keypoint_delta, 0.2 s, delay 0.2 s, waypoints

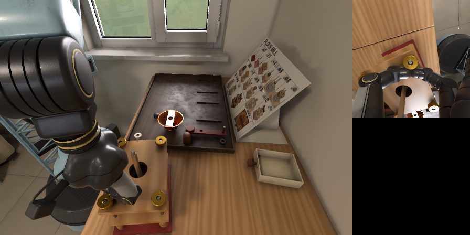R -149 365 170, 0 100 0, -91 0 42, 0, tips 0 -11 156, 30 122 159, 0 7 158, -30 123 159. Camera 1364, -2 66 75, 100 3 0

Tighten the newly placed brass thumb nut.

R498502495504500498495500502t500492501i500501499m500506500r500500500
